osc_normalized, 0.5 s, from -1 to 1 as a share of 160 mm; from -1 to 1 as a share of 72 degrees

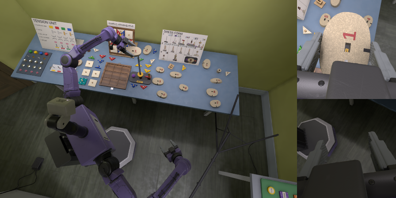R 440 -347 247, 6 70 -71, 100 -9 0, 73. L 622 339 427, 53 -46 -71, -65 -76 0, 82. Base. Camera 300 -337 1331, 20 30 -93, 82 -57 -1

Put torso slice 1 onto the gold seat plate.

[0.000, 0.000, 0.000, 0.000, 0.000, 0.000, -0.55, 0.160, -0.129, -0.118, 0.005, 0.003, -0.015, -0.53, 0.000, 0.000, 0.000]
